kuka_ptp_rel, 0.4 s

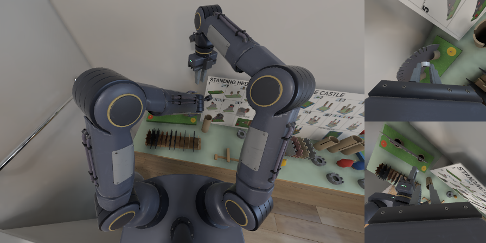R joints -28 38 -6 52 -15 98 -9, 533 -83 331, 0 0 -100, 52 -86 0, 20. L joints -51 42 -14 100 -64 39 15, 522 -31 168, 65 9 -75, -71 -28 -65, 21. Torso joints 479. Base. Head 0 54. Camera 46 0 683, 58 0 -82, 0 -100 0

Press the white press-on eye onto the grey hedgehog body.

R: PTP_REL {A1 0.08, A2 4.80, A3 2.83, A4 -3.37, A5 -1.32, A6 -0.89, A7 -10.84}
L: PTP_REL {A1 3.13, A2 -4.16, A3 -4.20, A4 5.44, A5 -1.78, A6 -10.17, A7 12.87}
L: GRIP(0.0)
